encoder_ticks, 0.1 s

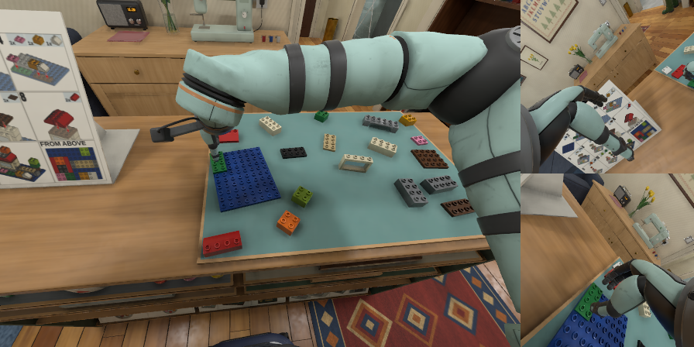R joints 124 42 -84 102 -136 90 -123, 563 31 63, 0 0 -100, 99 15 0, 36, tips 13 15 105, 17 63 105, 3 63 105. L joints 131 84 -55 96 145 -135 94, 503 278 332, 0 0 -100, -100 0 0, 81, tips 13 10 103, 18 -89 104, 3 -90 105. Torso joints 107. Base. Head -9 32. Camera 250 -12 348, 63 -13 -77, -14 -99 5
3455,2524,1088,3211,504,3072,649,36,13,15,105,17,63,105,3,63,105,3536,3006,1424,3139,3695,513,3113,81,13,10,103,18,-89,104,3,-90,105,107,0,0,2048,1951,2407

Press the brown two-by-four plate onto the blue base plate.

3467,2537,1090,3219,513,3086,648,52,13,5,105,17,75,105,3,74,105,3536,3006,1424,3140,3695,513,3114,81,13,10,103,18,-89,104,3,-90,105,107,0,0,2048,1951,2407
